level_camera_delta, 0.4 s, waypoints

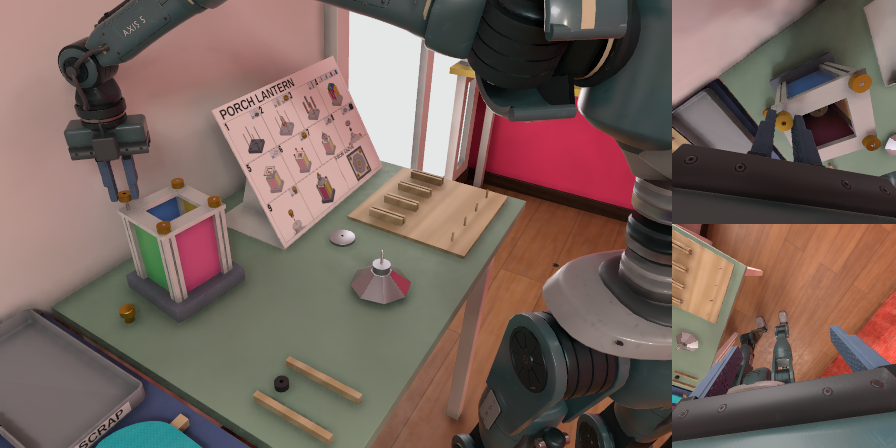R 580 186 910, 0 100 0, 99 0 15, 110. L -345 423 730, 1 100 0, 98 -1 22, 21. Base. Camera 614, 0 55 83, 100 0 0

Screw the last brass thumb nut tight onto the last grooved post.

R500500500 L501504499500501500491 B500500500
